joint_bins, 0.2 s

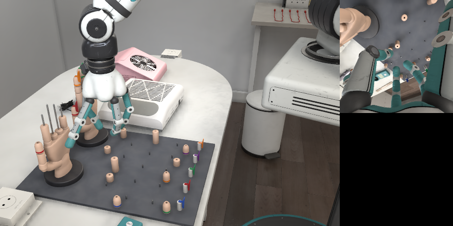R joints -40 37 98 0 45 -152, 486 364 149, 0 0 -100, -98 -22 0, 33, tips 0 -25 147, 112 -36 130, 15 20 147, -15 20 146, -113 -36 129. Torso joints 683. Camera -13 907 598, 44 -74 -50, -86 -51 -1

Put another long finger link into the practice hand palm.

128 140 130 128 114 130 54 128 128 128 128 128 128 128 128 128 128 128 128 128 128 128 128
